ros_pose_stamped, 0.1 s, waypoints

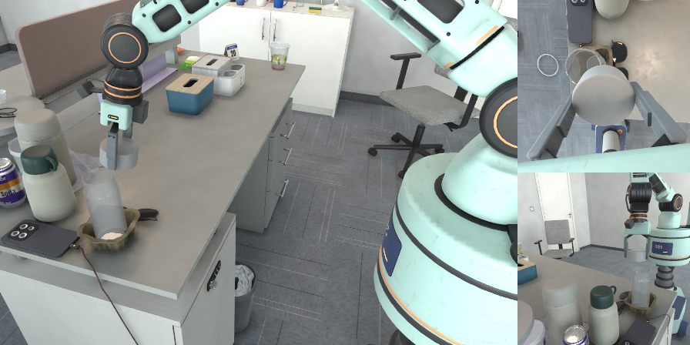R 723 67 209, 20 6 -98, 22 -97 -1, 71. Camera 295 615 613, 20 -80 -56, -96 -27 5
pose: {position: {x: 0.7226, y: 0.0668, z: 0.2091}, orientation: {x: -0.988, y: -0.112, z: -0.101, w: 0.017}}
gripper: {position: 0.0710}

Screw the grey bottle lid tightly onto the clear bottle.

pose: {position: {x: 0.7330, y: 0.0911, z: 0.2033}, orientation: {x: -0.980, y: -0.155, z: -0.124, w: 0.020}}
gripper: {position: 0.0580}
